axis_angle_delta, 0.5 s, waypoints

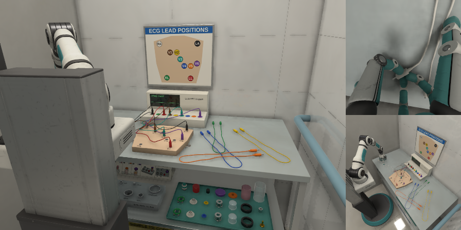R 484 422 -1, 1 0 -100, -78 62 0, 10, tips 0 -13 129, 110 -36 132, 7 11 130, -7 11 130, -107 -35 135. Base. Camera -583 -430 570, 91 22 -35, 23 -97 -3

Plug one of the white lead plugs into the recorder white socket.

position: -0.1 0.1 4.5; rotation: 0.02 1.00 -0.02 0.6; gripper: 0.0; thumb: 0.0 0.7 -0.5; index: -0.9 0.3 0.7; middle: -0.4 -0.7 -0.5; ring: 0.5 -0.7 -0.5; little: 0.7 0.2 0.5
base: 0.0 0.0 0.0
